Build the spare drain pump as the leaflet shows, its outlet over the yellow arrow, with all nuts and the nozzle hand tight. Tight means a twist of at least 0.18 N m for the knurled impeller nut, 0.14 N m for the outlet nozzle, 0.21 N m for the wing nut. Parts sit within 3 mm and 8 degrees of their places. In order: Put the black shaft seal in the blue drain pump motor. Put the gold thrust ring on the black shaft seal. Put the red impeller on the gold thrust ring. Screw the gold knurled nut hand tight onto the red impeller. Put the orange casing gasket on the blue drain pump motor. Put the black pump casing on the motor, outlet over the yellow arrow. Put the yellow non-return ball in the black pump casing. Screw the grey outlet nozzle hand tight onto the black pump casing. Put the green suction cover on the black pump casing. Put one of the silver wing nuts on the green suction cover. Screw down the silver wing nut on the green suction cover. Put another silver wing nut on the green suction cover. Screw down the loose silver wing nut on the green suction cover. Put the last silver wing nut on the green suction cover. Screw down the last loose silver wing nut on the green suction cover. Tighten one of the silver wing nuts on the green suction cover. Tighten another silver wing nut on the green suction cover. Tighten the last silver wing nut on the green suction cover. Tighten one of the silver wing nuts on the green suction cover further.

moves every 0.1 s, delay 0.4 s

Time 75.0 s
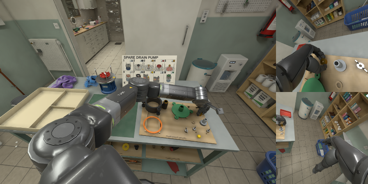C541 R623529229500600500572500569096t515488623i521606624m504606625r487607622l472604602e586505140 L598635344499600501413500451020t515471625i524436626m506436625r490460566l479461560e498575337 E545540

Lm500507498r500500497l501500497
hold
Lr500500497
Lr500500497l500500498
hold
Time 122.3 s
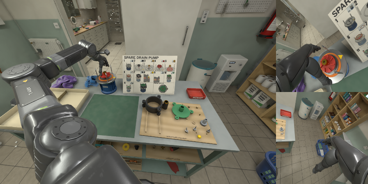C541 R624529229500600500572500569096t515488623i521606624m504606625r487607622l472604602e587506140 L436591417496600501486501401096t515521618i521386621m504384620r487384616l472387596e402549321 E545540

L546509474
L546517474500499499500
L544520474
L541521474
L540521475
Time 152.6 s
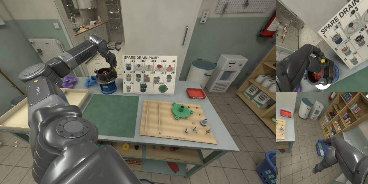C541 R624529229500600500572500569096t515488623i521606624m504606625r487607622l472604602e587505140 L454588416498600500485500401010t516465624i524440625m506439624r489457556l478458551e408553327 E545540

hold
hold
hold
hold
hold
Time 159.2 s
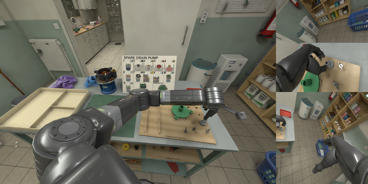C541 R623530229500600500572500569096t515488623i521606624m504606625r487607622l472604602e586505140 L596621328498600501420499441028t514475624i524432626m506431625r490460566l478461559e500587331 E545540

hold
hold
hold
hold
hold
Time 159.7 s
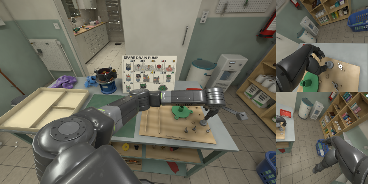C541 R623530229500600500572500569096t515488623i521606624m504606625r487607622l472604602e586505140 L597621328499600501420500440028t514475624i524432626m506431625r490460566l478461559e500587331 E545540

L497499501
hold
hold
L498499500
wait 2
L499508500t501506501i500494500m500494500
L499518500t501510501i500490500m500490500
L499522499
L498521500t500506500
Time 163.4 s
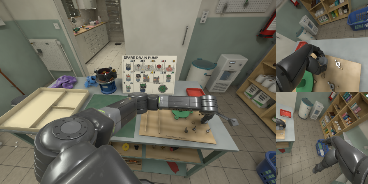C541 R623530229500600500572500569096t515488623i521606624m504606625r487607622l472604602e586505140 L595629329499600501420500440028t515473624i524431625m506431625r490459557l478460552e497590331 E545540

L454486525500487500500e464492513
L453485527500487500500e464492510
L453485528499487501500e464491508
L455486528499487501500e466490506
L457486527500487500500e467490505
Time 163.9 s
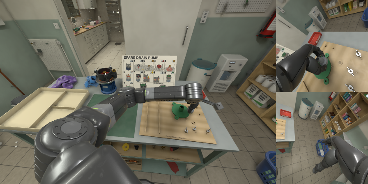C541 R623529229500600500572500569096t515488623i521606624m504606625r487607622l472604602e586505140 L574620342499600501434500425028t515473624i524431625m506431625r490458556l478458551e481588338 E545540

L457486526500488500500t502483495i499510498m500508497
L456486526500487501500t501487497i499508499m501506499
L456486526500487501500m501506498
L455486527500487500500t501486496i498509498m500507498
L454486528500487500500t501486497i498508498m500507498
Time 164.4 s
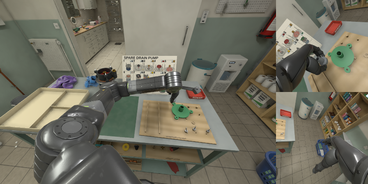C541 R623530229500600500572500569096t515488623i521606624m504606625r487607622l472604602e586506140 L550612357499600500455500411028t515473624i524431625m506431625r490458556l478458551e462583343 E545540

L456486527500488501500
L456486527500487501500i499508498e471483496
L457487527500487500500
L458487526500487500500
L458486526500487501500
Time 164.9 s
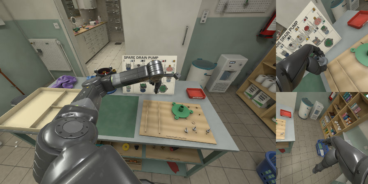C541 R623529229500600500572500569096t515488623i521606624m504606625r487607622l472604602e586505140 L524604373499600500479500402028t514474624i523431625m506431625r490458556l478458551e441575342 E545540

L457485527500487501500
L455484528500487500500
L455485527500488500500
L454485527500487500500
L454486526501487500500
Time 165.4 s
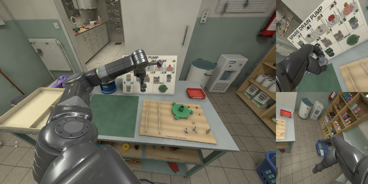C541 R623529229500600500572500569096t515488623i521606624m504606625r487607622l472604602e586505140 L503598386498600500501500400028t514474624i524431625m506431625r490458556l478458551e430569340 E545540

L455487526501487501500t502484496
L456487526500487501500
L457485526500487500500
L459487525501488500500
L464492522501489501500t503483495i499509497
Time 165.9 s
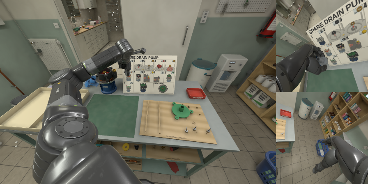C541 R623529229500600500572500569096t515488623i521606624m504606625r487607622l472604602e587505140 L478590401499600499525499403028t514474624i524431625m506431625r490458556l478458551e420562336 E545540

L478502514501493501500t503481494i498510497m500508497
L492511505t503479493i498511497m500509496
L499510501
Lm500509497
hold
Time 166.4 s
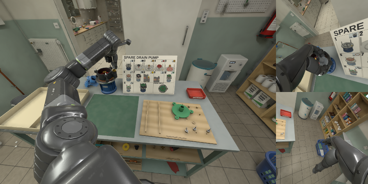C541 R623529229500600500572500569096t515488623i521606624m504606625r487607622l472604602e587505140 L456584415499600499546499411028t515474624i524431625m506431625r490458556l478458551e419560335 E545540

L501499499t501483495i499510498m500507498
Lt501487496i499508498m500506498
Lt501487497
hold
hold
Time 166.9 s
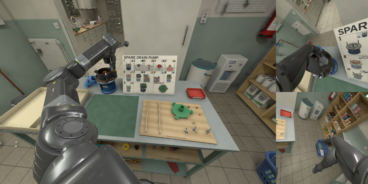C541 R623529229500600500572500569096t515488623i521606624m504606625r487607622l472604602e587505140 L453587417499600499548500412028t516473624i524431625m506431625r490458556l478458551e418561335 E545540

L502499499
L503499499
L503499499
hold
hold
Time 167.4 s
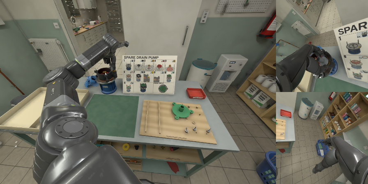C541 R623529229500600500572500569096t515488623i521606624m504606625r487607622l472604602e587505140 L453588417499600499548500412028t515474624i524431625m506431624r490458556l478458551e418561335 E545540

L502500499
L503501499e500496501
L503501499
hold
hold
hold
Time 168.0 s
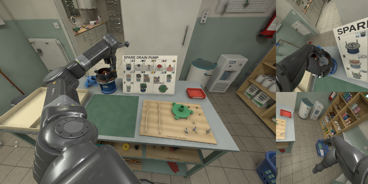C541 R623529229500600500572500569096t515488623i521606624m504606625r487607622l472604602e587505140 L454588416498600499548500412028t515474624i524431625m506431624r490458556l478458551e418560335 E545540

hold
L501500500
L500502500
L500504500
L500505500
L500505500
L501505500
L501504500t501484496
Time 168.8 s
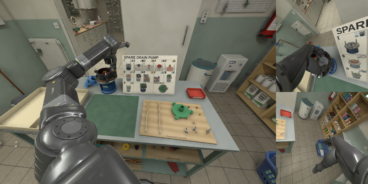C541 R623529229500600500572500569096t515488623i521606624m504606625r487607622l472604602e587505140 L454589416499600499548500412028t515474624i524431625m506431624r490458556l478458551e418560334 E545540

L501499500t501482495i499509498m500507499
Lt501481495i498510498
Lm500508498
hold
hold
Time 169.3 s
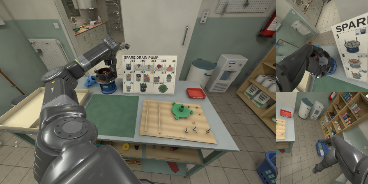C541 R623529229500600500572500569096t515488623i521606624m504606625r487607622l472604602e587505140 L454591417499600500548500412028t515474624i524431625m506431624r490458556l478458551e417560334 E545540

hold
L501500500500514500500t502479494i499511497m500509497
L501500500500529500500
L500499499500535500500
L500499499500533500500
L501499500500521500500
hold
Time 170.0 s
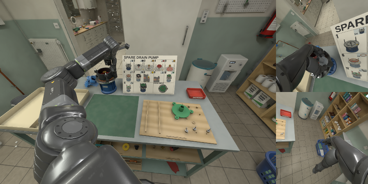C541 R623529229500600500572500569096t515488623i521606624m504606625r487607622l472604602e586505140 L454591416498600499541500409028t515474624i523431625m506431625r490458556l478458551e416559333 E545540

hold
Lt501486496i498508498m500505498
hold
hold
L502500500500501500500
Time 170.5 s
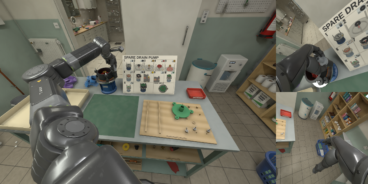C541 R623529229500600500572500569096t515488623i521606624m504606625r487607622l472604602e587505140 L454590416498600500499500400028t515474624i524431625m506431625r490458556l478458551e409554328 E545540

hold
L501500500
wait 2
L501500503t500489498i499506499m500504499
L501500505t500496500i500502500m500501500
L501500506t500501500i500499500m500499500
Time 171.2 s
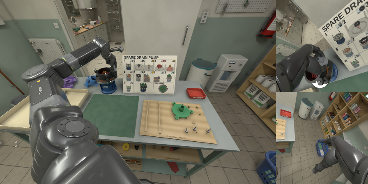C541 R623529229500600500572500569096t515488623i521606624m504606625r487607622l472604602e587505140 L454591416498600500498500400028t515474624i523431625m506431625r490458556l478458551e409554328 E545540

L501500507i500498500m500498500
L500499508t500499499i500496500m500497500
L500499508t500498499i500496500m500496500
L500500508t500500499i500494500m500494500r500501501l500501501
L500500509t500504499i500489500m500489500r500503503
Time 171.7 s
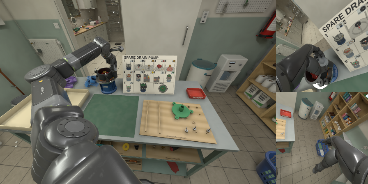C541 R623529229500600500572500569096t515488623i521606624m504606625r487607622l472604602e587505140 L454591418498600500498500400033t515479625i523431625m506431625r490458556l478458551e410555329 E545540

L500499509t500508499i500485500m500485500r500502506l501502505
L499499509500500500500t500513499i500482500m500482500l501501504
L495500511t500513499i500486500m500486500r500500503
L492500513t499511500r500500502l500500502
L491500513r500500502
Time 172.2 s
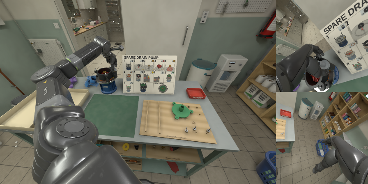C541 R623529229500600500572500569096t515488623i521606624m504606625r487607622l472604602e587505140 L454590422498600500498500400061t515494624i523418625m506418625r490460559l478460553e413557332 E545540

L493500513t498500501r500500502l500500502
L498499513t499495501r500500502l500500502
L503499514t500491502m500500501r500500502
L508499512t501489502l500500502
L513499510t504489502
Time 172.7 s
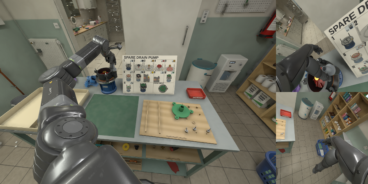C541 R623529229500600500572500569096t515488623i521606624m504606625r487607622l472604602e587505140 L451591427499600499498499400093t515512623i523404625m506404625r490460563l478460557e416559333 E545540

L516499506t507490502
L518498501t510493502
L518498495t512497502
L516499490t514502501
L511500487t511508500
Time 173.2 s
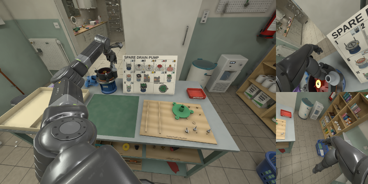C541 R623529229500600500572500569096t515488623i521606624m504606625r487607622l472604602e587505140 L452591433498600499497499400084t507503623i523404625m506404626r490460566l478460559e423562337 E545540

L505500485t506510499
L498499486t501509499
L494499487t497506499
L491500490t496506499
L488500494t494505499
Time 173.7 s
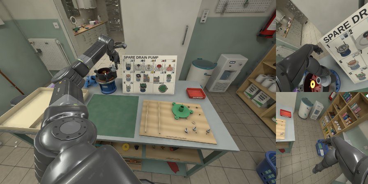C541 R624529229500600500572500569096t515488623i521606624m504606625r487607622l472604602e586506139 L458590429498600500498500400077t522496625i523404625m506404626r490460566l478460560e423562337 E545540

L486499499t493503499
L486498503t491500500
L488498508t490497500
L492498512t489494501
L497499515t493492501
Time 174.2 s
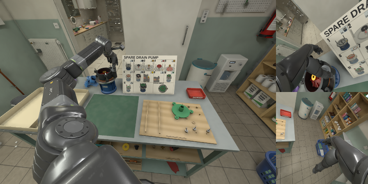C541 R623529229500600500572500569096t515488623i521606624m504606625r487607622l472604602e586505140 L454591425498600500498500400087t524507624i523404625m506404626r490460566l478460560e416560333 E545540

L503499515t497491501
L509500511t500493501
L512499508t503495501
L514499504t505497501
L515499501t507499501
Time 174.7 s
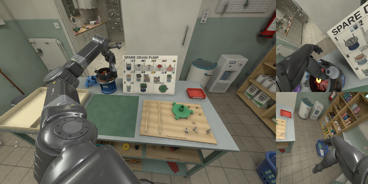C541 R623529229500600500572500569096t515488623i521606624m504606625r487607622l472604602e587505140 L450591430499600499498499400086t510505624i523404625m506404626r490460566l478460560e419560335 E545540

L516499496t509502501
L515500492t511505500
L511500488t510510500
L505500485t507512499
L499500484t503513498
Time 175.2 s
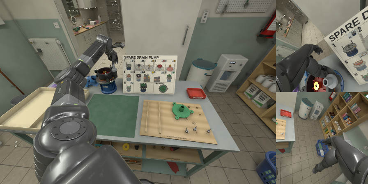C541 R624529229500600500572500569096t515488623i521606624m504606625r487607622l472604602e587505139 L456590432498600500497500400073t509493625i523404625m506404626r490460566l478460560e426563338 E545540

L494499486t499511498
L490499490t496507498
L487499493t494505499
L486498498t492502499
L487498503t491499500
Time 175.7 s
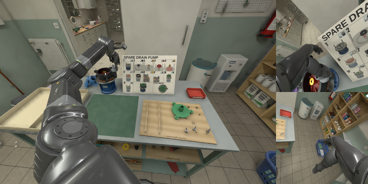C541 R623529229500600500572500569096t515488623i521606624m504606625r487607622l472604602e586505139 L458591427498600500498500400083t522502624i523404625m506404626r490460566l478460560e421562336 E545540

L489498508t491496501
L491498511t492494501
L497499514t495492501
L502501514t499490502
L507500511t502492502
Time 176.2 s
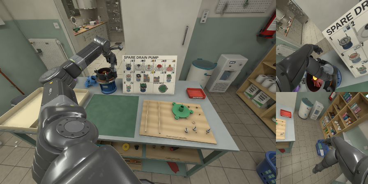C541 R623529229500600500572500569096t515488623i521606624m504606625r487607622l472604602e587505140 L452591426498600499498499400091t517511623i523404625m506404626r490460566l478460560e416560334 E545540

L511499508t505492502
L515499505t506494501
L517499501t508496501
L517500496t511500501
L516499492t513503501e496497498
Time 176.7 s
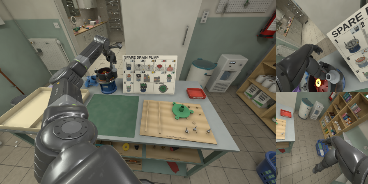C541 R623529229500600500572500569096t515488623i521606624m504606625r487607622l472604602e587505140 L451591432499600499498499400084t508503624i523404625m506404626r490460566l478460560e422562337 E545540

L514499488t516506501
L513500484t521510501
L509500483t522515500
L503501484t521520500
L496500487t518524497
